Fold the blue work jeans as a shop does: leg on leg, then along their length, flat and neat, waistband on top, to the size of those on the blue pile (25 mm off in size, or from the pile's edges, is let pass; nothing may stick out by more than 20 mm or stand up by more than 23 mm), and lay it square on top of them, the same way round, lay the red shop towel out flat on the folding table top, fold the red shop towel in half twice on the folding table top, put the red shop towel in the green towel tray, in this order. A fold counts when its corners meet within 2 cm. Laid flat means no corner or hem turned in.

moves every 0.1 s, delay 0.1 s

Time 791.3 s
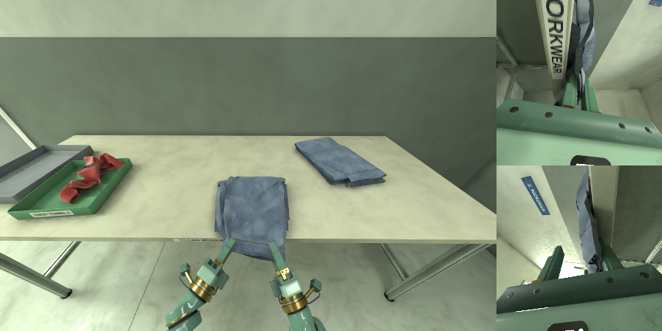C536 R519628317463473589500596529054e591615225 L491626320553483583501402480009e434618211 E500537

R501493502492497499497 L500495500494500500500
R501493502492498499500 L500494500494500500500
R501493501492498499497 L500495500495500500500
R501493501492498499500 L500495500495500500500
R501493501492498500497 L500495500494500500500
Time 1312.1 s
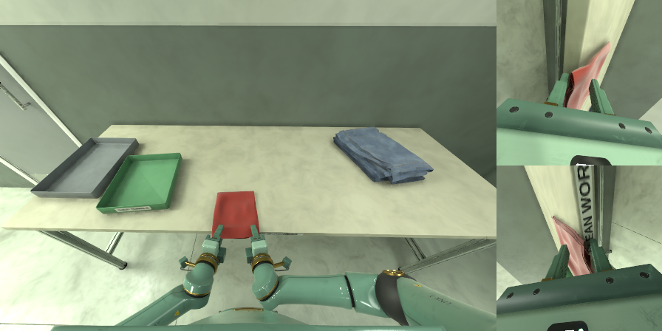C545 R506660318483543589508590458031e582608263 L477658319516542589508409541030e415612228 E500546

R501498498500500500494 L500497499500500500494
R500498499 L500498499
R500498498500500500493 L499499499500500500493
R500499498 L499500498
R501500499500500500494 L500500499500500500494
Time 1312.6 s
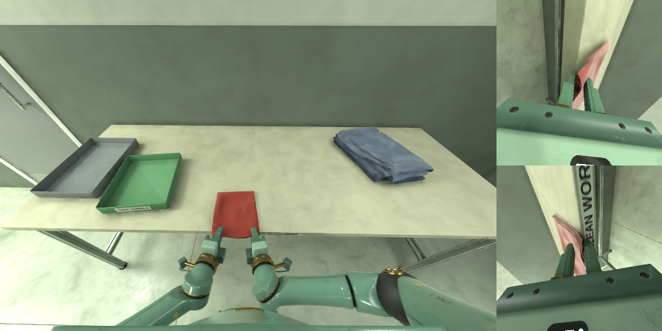C545 R507660317483543589508590458018e583608263 L476657319516542589508409541017e414612227 E500546

R501501499 L500500499
R500501499500500500497 L500500499500500500497
L500501498
R500501499500500500495 L500502498500500500495
R500502498 L500502498
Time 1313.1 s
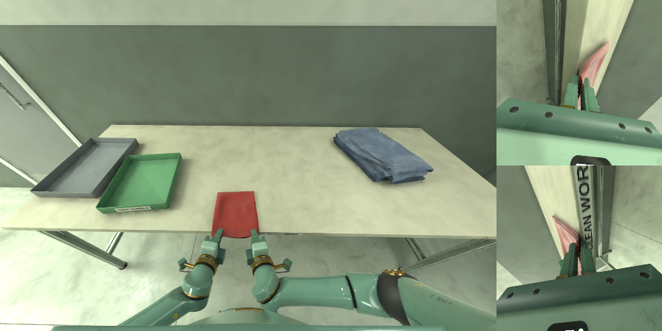C545 R507660317483543589508590458005e583608263 L476658318516542589508409541005e414612227 E500546

R500504498 L500502498
R500504498 L500502498
hold
hold
hold
hold
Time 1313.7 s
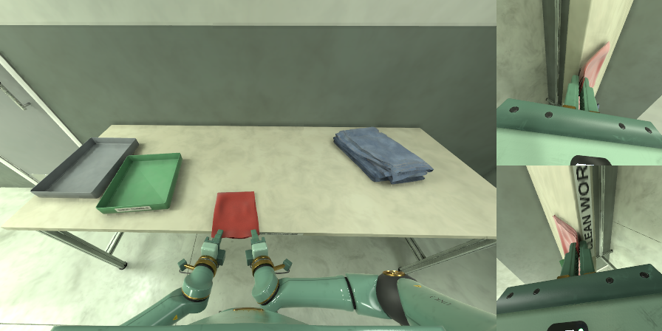C545 R507660317483541589507591459005e582608263 L476658318516541590507409541005e414612226 E500546

R499494498496499499500 L500492499497500501500
R498484498493499499500 L501482500495500501500
R499477502492500498500 L501477503493499502500
R500476506493500498500 L500478506493499502500e494498511
R501477508493500499500 L500478508492500501500
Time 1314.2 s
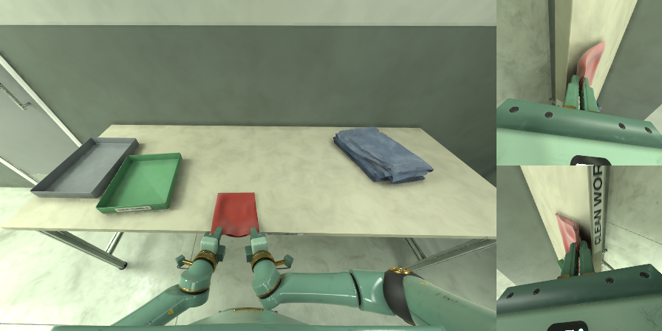C545 R506652317484551584510586450005e585606265 L476650319515550586509413549005e412611228 E500546

R501478509492500499500e505492512 L500478509492500501500
R500478510492500498500 L500479509492500501500
R499478511492500498500 L501479509492500501500
R498479512492500499500 L501479511492500502500
R498480513492500499500 L500479513492500502500
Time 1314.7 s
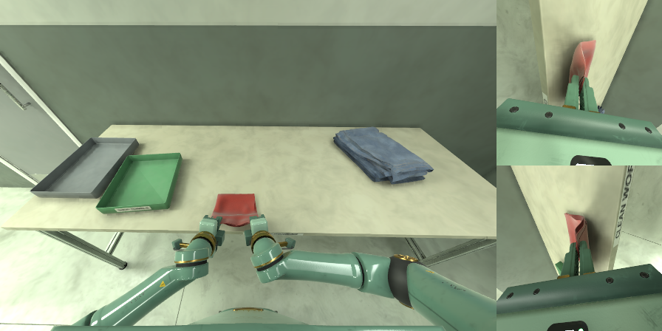C545 R506640323485563576512578438005e586603271 L477639324514562577511421561005e412611236 E500546

R500480513493500499500 L500479513493500501500
R502480512493500499500 L499480513494500501500
R501480513494500498500 L500480513494500501500
R500481515495500498500e494491515 L500481515495500501500
R499482516496501499500 L499482516495500501500
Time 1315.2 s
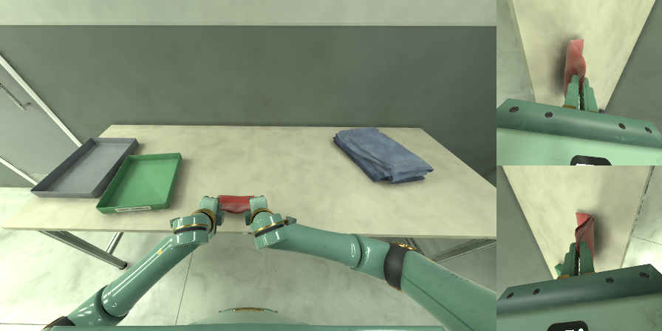C545 R506630330486572568514569429005e584599277 L476629332513570570512429569005e418612245 E500546

R499482516495501500500 L498483517495500501500
R500483516495500499500 L499483517495500501500
R501484517496500499500 L500484517496500501500
R501486518496500499500 L499484519496499500500
R500486520497500500500 L499485520497499500500
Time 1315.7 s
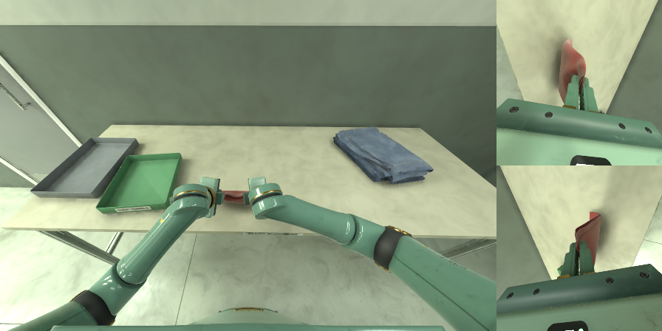C545 R506621339488577562515563424005e581595284 L476620341512576564513435575005e425610257 E500546

R500487522498500500500 L500486521498500501500
R499488521 L499487522
R500488521499500500500 L500487522499500500500
R501488521499500499500 L501487521499500500500
R501487521499500499500 L501486520499500500500
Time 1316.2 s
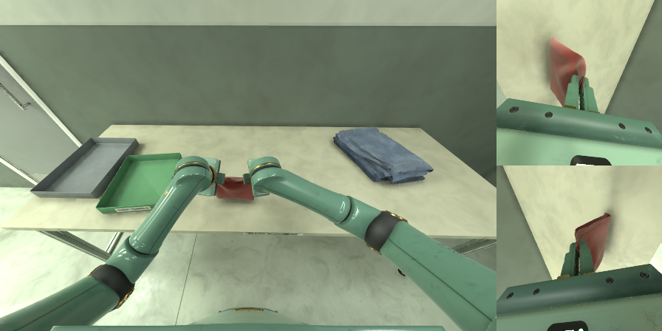C545 R506615351488579560515561422005e577589290 L476614353511578561513438577005e429606268 E500546

R500486521499500500500 L500485520499500500500
R499485519499500500500 L500484518499500500500
R499483516 L500482517
R499480515 L500480515
R500477515 L499479513
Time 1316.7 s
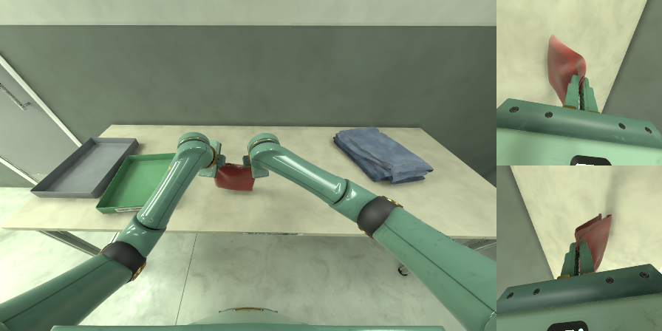C545 R505607361489580559515560421005e574583296 L476605363511579560514439578005e433601278 E500546

R499476512 L499478509
R499476508 L499477506
R500476505 L499476504
R501475503 L500475503
R500474501 L501475502
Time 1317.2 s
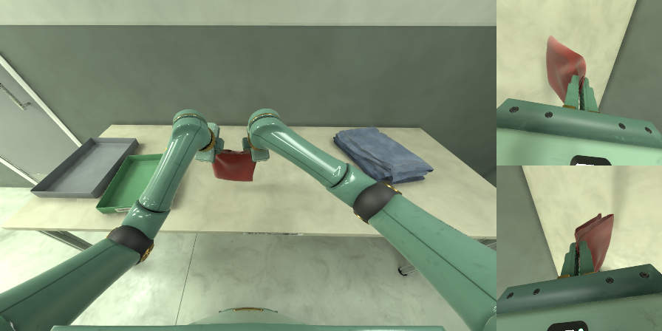C545 R505594365489580559515560421005e571576300 L475593366511579561514438578005e437595285 E500546

R500474500 L501477501
R500483499 L501486500
L500494500
hold
hold
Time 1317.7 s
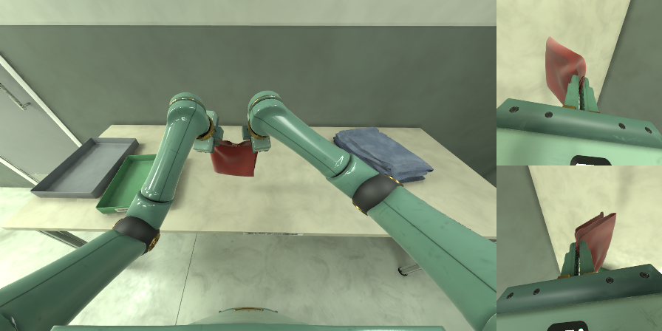C545 R505587365489580559515560421005e570573302 L476586367511579561513438578005e439593288 E500546

hold
hold
hold
hold
hold
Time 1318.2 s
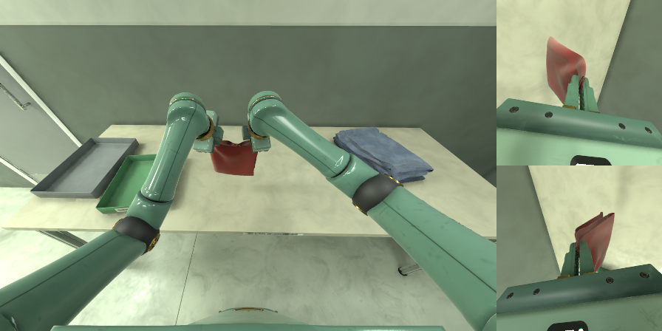C545 R505587365489580559515560421005e570573302 L476586367511579561513438578005e439593288 E500546

hold
hold
hold
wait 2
B501504500
B504510501
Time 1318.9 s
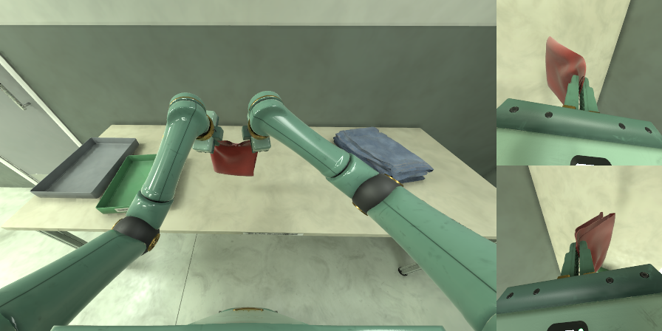C545 R505587365489580559515560421005e570573302 L476586367511579561513438578005e439593288 E500546

B508516502
B511522502
B513529502
B516535503
B518539504
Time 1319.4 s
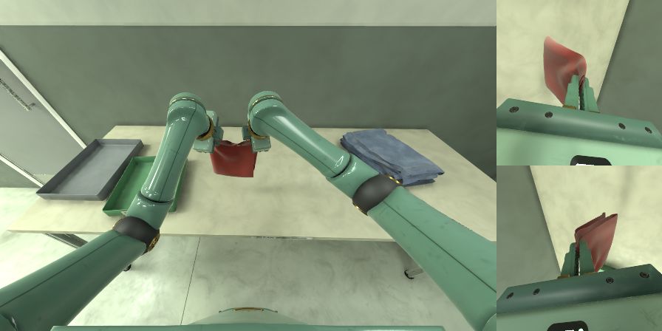C545 R505587365488580559515560421005e568573303 L475586367511579561514438578005e437593288 E500546

B520544504
B522548504
B524551505
B525554505
B526557505
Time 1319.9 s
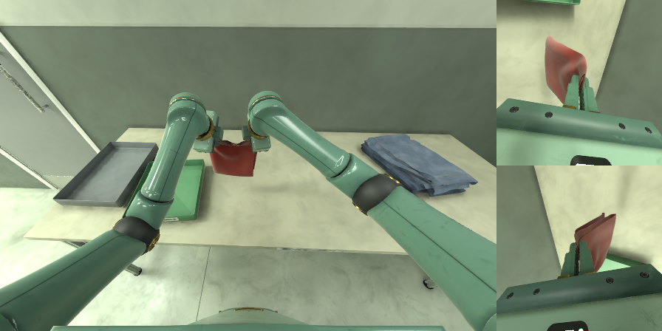C545 R505587365488580559515560421005e567573304 L475586367511579561514438578005e436593289 E500546

B526558505
B527559505
B527558505
B526556506
B525555505
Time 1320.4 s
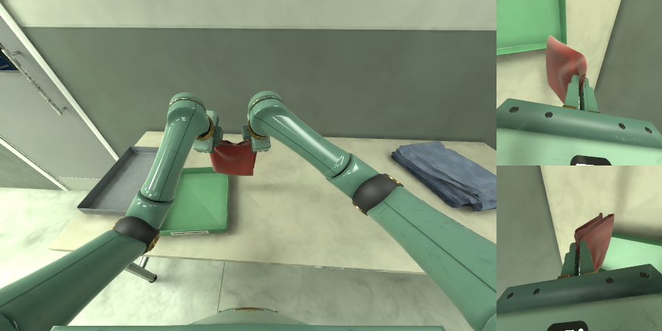C545 R505587365489580559515560421005e568573303 L476586367511579560513438578005e437593288 E500546

B524553505
B522548505
B520544504
B519540503
B517535503
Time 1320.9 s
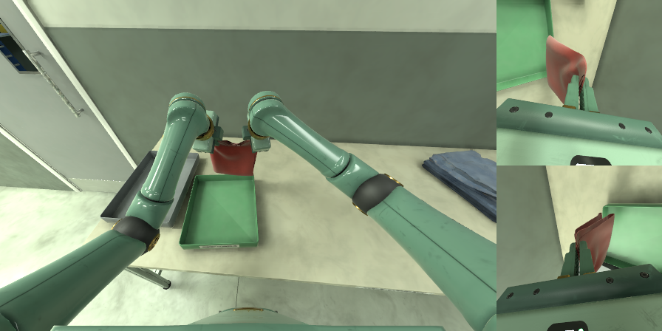C545 R505587365489580559515560421005e568573303 L476586367511579560513438578005e437593288 E500546

B514530503
B510523502
B508517502
B505510501
hold
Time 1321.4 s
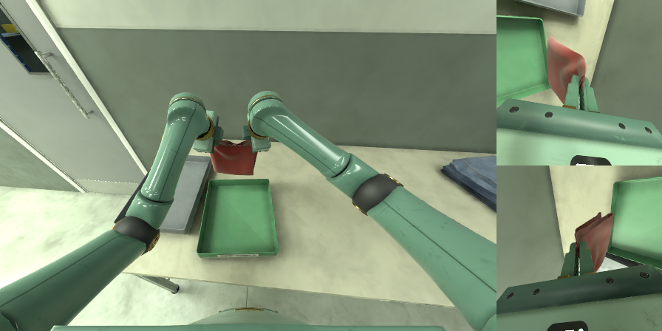C545 R505587365489580559515560421005e570573302 L476586367511579561513438578005e439593288 E500546

hold
hold
hold
hold
hold
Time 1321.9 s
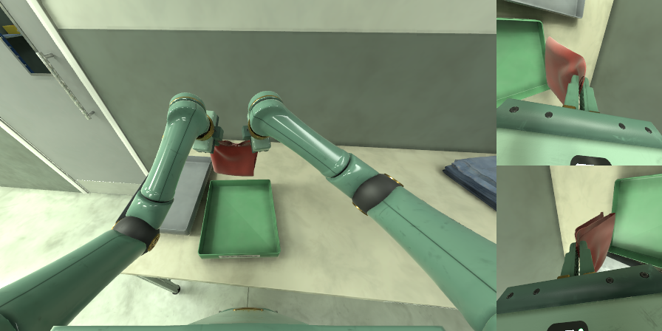C545 R505587365489580559515560421005e570573302 L476586367511579561513438578005e439593288 E500546

hold
hold
hold
hold
hold
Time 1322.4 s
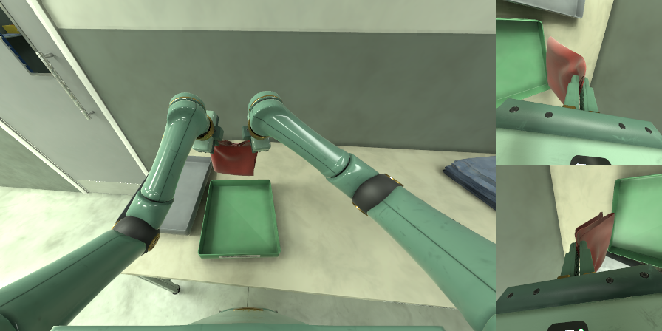C545 R505587365489580559515560421005e570573302 L476586367511579561513438578005e439593288 E500546

hold
hold
hold
hold
hold
hold
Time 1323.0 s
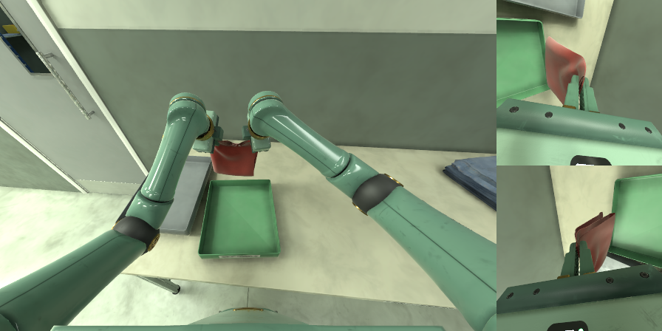C545 R505587365489580559515560421005e570573302 L476586367511579561513438578005e439593288 E500546

hold
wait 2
R504502494 L504502494
R508505488 L508505489
R509507487 L510507488499500500500
R508508489 L508507490
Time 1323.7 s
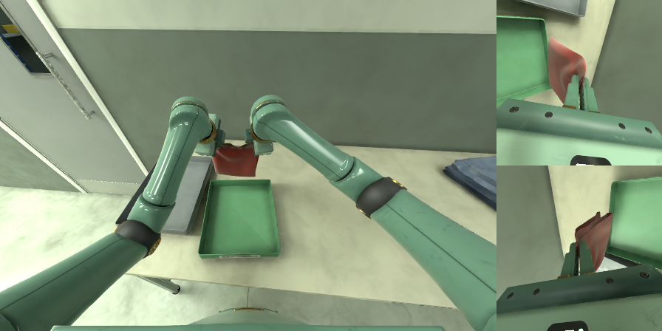C545 R508589362488580559515560422005e574576301 L478588364511579560513439578005e441595286 E500546

R505509493 L505508493
R503510495 L503508495499501500500
R502511496499500500500 L502510496
R501511497499500500500 L502511497499500500500
R500512498 L500513498
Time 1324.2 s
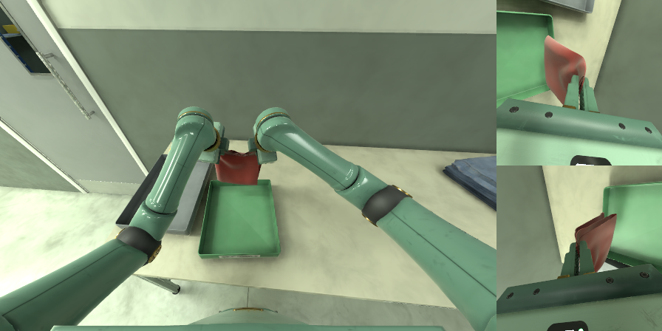C545 R510595359489580558515559421005e576579298 L480593361512580559514440579005e440597283 E500546

R501513499499500500500 L499514499499500500500
R501514499 L500515499
R500514499 L501515499499500500500
R500514499 L501514499
R500513500499500499500 L500512500
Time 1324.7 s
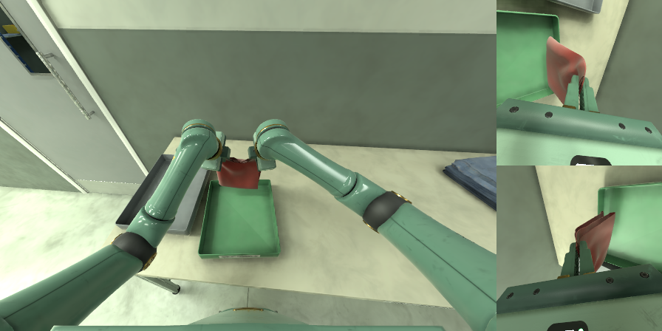C545 R510602359489581558515559420005e577582296 L480601361511581558514441579005e437599280 E500546

R500511504 L500512504
R499510507500500500500 L500511508
R500509510 L500509510
R501506510 L500507510
R500502507 L500503506
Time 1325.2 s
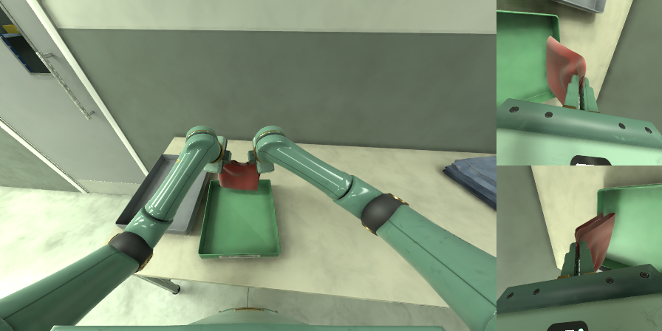C545 R510608363489581557515558420005e576582296 L480607365512581558514441580005e436599281 E500546

R500500502
hold
hold
hold
hold
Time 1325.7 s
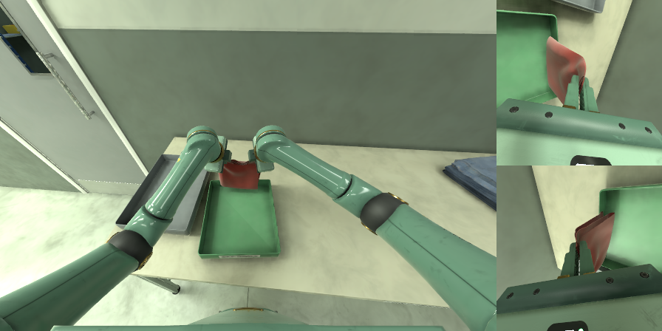C545 R510608364489581557515558420005e576582296 L480607366512581558514441579005e436599281 E500546

hold
hold
hold
hold
hold
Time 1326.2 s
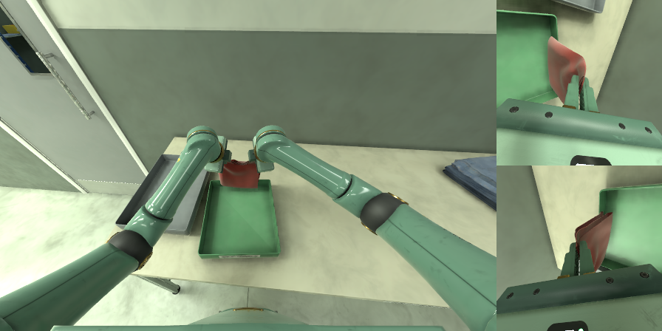C545 R510608364489581557515558420005e576582296 L480607366512581558514441579005e436599281 E500546

hold
hold
hold
hold
hold
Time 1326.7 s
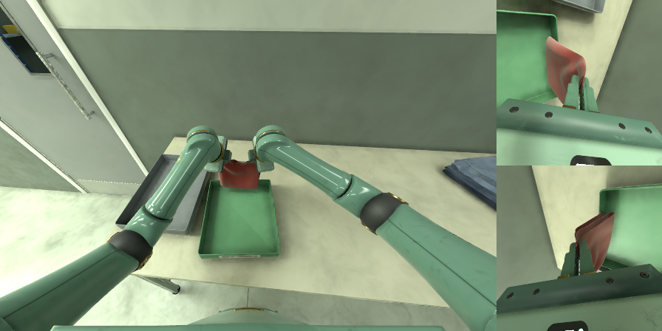C545 R510608364489581557515558420005e576582296 L480607366512581558514441579005e436599281 E500546

hold
hold
hold
hold
hold
hold
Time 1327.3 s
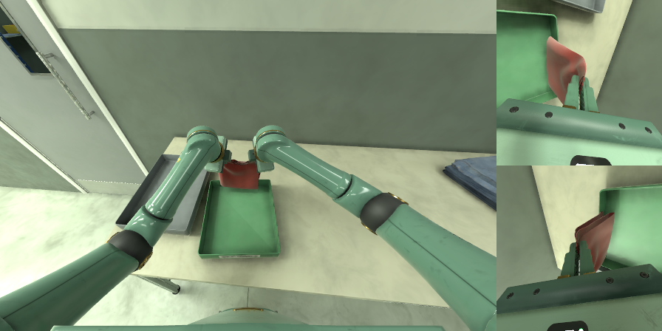C545 R510608364489581557515558420005e576582296 L480607366512581558514441579005e436599281 E500546

hold
R499503503 L499503502
R498506506 L498506505
R499508505 L498508504
R500509501 L499509501
R501510498 L500510498
R500510496 L500510497
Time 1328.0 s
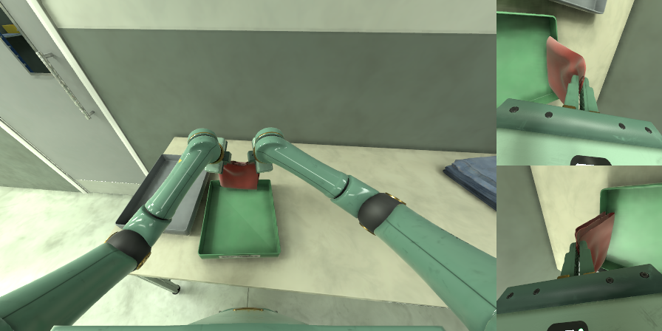C545 R509612365489581557515558420005e575583295 L480611367512581558514441579005e435599280 E500546

R500509495 L500509494
R500509493 L500507492
R501507491 L501506490
R501506489499500500500 L501505490499500501500
R500505489 L500505490
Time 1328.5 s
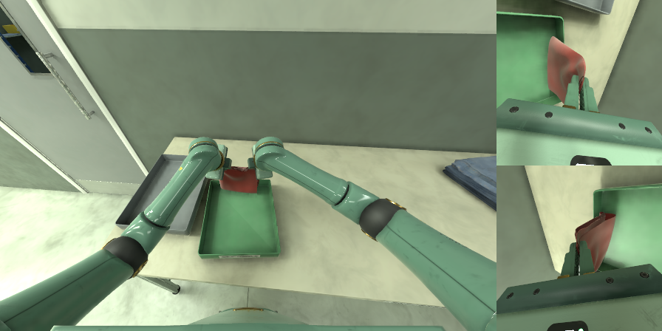C545 R510616362489581557515558420005e577586293 L480616364512581558514441579005e433601277 E500546

R500504490 L500505490498500500500
R501504490499500499500 L499504489
R501505489 L499504489
R500505490499500500500 L500504490
R500505490 L501505490
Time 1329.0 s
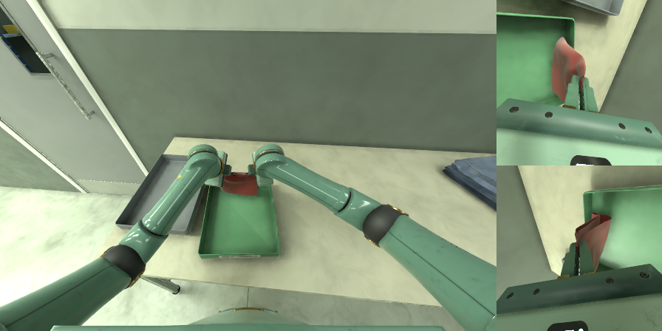C545 R510619357489582556516557419005e578588291 L480618358511582557514442580005e432604273 E500546

R501506490 L500506490
R500506490 L500505490
R500505490 L500505490
R501505490 L500506491
R501506489 L500506491
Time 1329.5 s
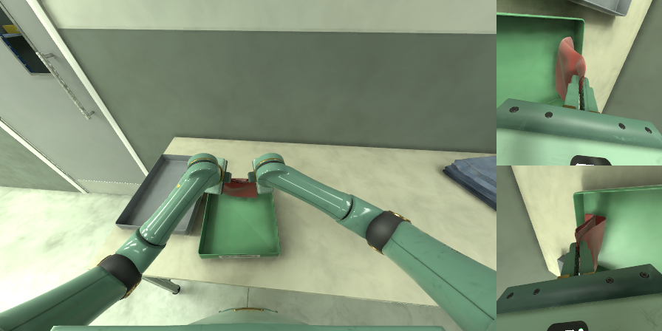C545 R510622352489582556515557419005e580591288 L480621353511582557514442580005e431606269 E500546

R500506489 L501506490499500500500
R500505490 L501506490
R500506491499500499500 L500506490
R500506492 L500506491
R499505492 L500506491499500501500
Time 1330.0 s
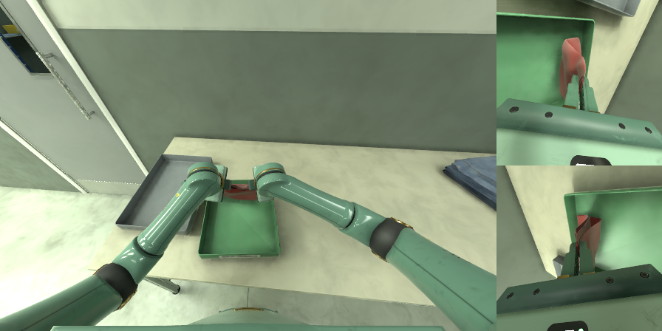C545 R510626346490583555516556419005e581593286 L480625348511582556514443581005e430608265 E500546

R500506491 L501506491
R500507490499500500500 L501507490
R501507491 L501507490
R501507491 L500508490
R500507491 L500507491
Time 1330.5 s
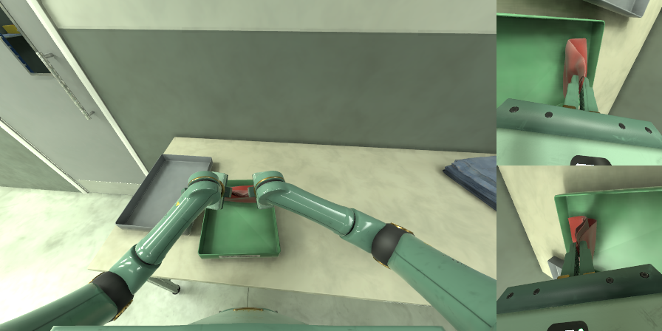C545 R510629342490583555516555418005e582595283 L481628343511583555515444581005e429610261 E500546

R500506492 L501506492499500500500
R500503495 L500504495
R500501498 L500501498
hold
hold
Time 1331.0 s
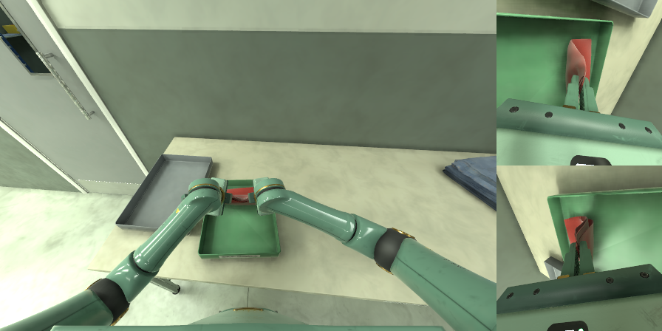C545 R510631339490583554516555418005e582596282 L481630341511583555515444582005e428610259 E500546

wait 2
R500501494499500500500 L500502495
R500503489 L500504490
R500505486 L500505487499500500500
R500506487499500500500 L500505486
R500507488 L500506487
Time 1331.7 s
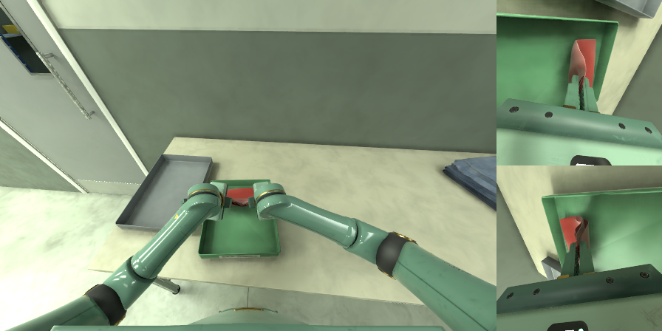C545 R510633335490584554516555418005e583598279 L481633336511583554515445582005e427611256 E500546

R500507488 L500507488499500500500
R500506488499500500500 L500507488
R501506489 L500508488
R501508489499500499500 L500509488499500500500
R501509488 L501509489
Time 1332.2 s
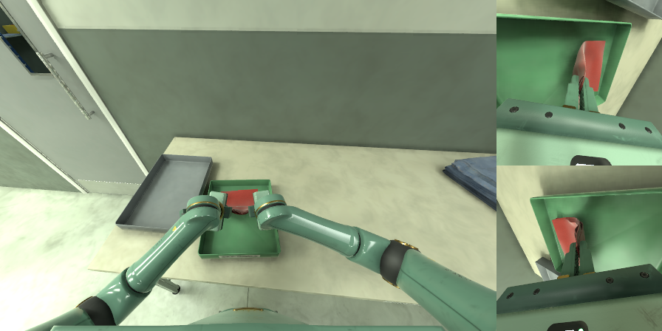C545 R511637328490585552516553417005e584600276 L481637330511584553515446583005e425613251 E500546

R500509489499500500500 L501509490499500501500
R500510490 L501508490
R500510490499500500500 L500509490499500500500
R501509490 L500510490
R500509490 L499510491
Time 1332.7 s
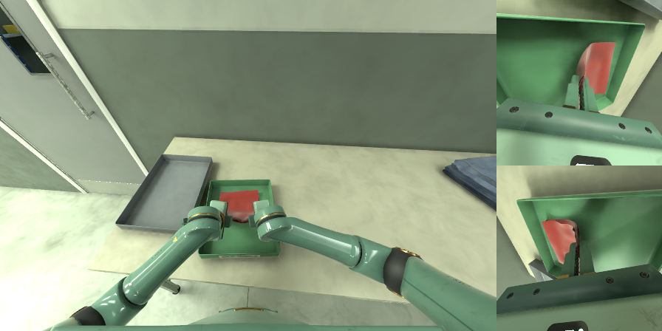C545 R511642323490585551516552416005e585602272 L481642325510585552515447583005e424613246 E500546

R500509490 L499510491
R501508491 L500510491
R501508491 L500509492
R501510492 L500510492
R501511493 L501511492
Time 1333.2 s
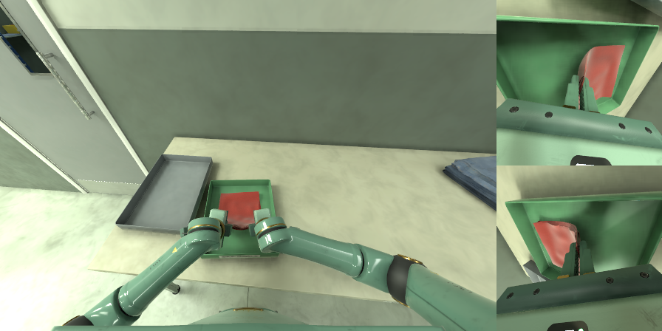C545 R511647318490585551516552416005e586604269 L481647320511585552515447583005e422613243 E500546

R501511493 L500511492
R500512492 L500511492
R500512492 L500511492
R500511493 L500510493
R501507496 L500506496
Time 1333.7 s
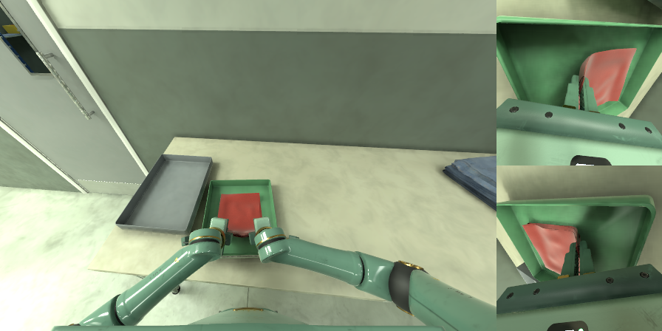C545 R511654315490585551516552416005e587605266 L481653316510585552515447583005e420613240 E500546

hold
hold
hold
R501501497499500499514 L500501496499500500514
R501503494496501499523e499499501 L499502493498499500522
R501502493492503499500 L499502493493497501500
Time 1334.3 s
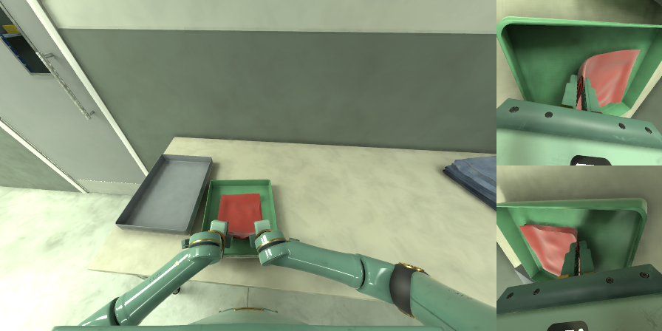C545 R512655313491586550516550415028e587605266 L481655315510585551514448584027e420613239 E500546

R502500493488504498500 L500501494488496502504
R502499494486504498500 L500499495486496502500
R501497495487504498500 L500497495487496502500
R500495495490504499500 L499495495489496502500
R501493496492504499506 L499493496491496501500
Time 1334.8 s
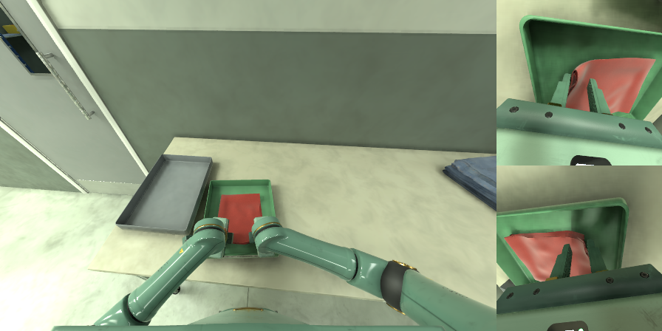C545 R512654310496595531510531405028e582606267 L481654312505595532509468594031e430616240 E500546

R501492498494502499500 L499492497494497501500
R501492499497501499500 L500492498
R500492499499501500497 L500492499498500500500
R500491499 L500492499499500500500
R500491499 L500492500
